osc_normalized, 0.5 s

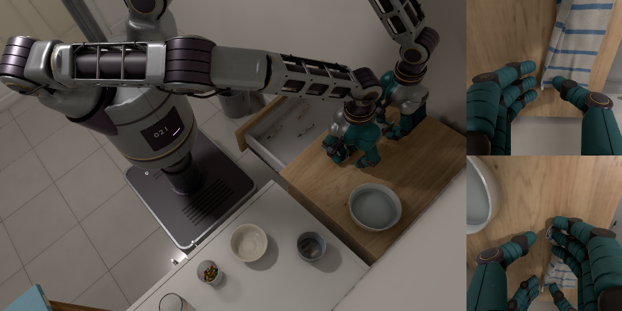R 677 419 185, 8 2 -100, -100 0 -8, 34, tips 0 -32 232, 37 30 235, 0 30 235, -37 30 235. L 681 619 183, 3 0 -100, -100 0 -3, 34, tips 0 32 232, 37 -30 235, 0 -30 235, -37 -29 234. Camera 924 -135 1220, -46 22 -86, 65 74 -15

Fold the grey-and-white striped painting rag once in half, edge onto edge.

[0.010, 0.008, -0.047, 0.000, 0.000, 0.000, 0.71, 0.000, 0.016, 0.001, 0.000, -0.021, 0.000, 0.000, -0.014, 0.000, 0.000, -0.020, 0.002, 0.041, 0.000, -0.045, 0.000, 0.000, 0.000, 0.71, 0.000, -0.021, 0.001, 0.000, 0.016, 0.000, 0.000, 0.022, 0.000, 0.000, 0.014, 0.000]
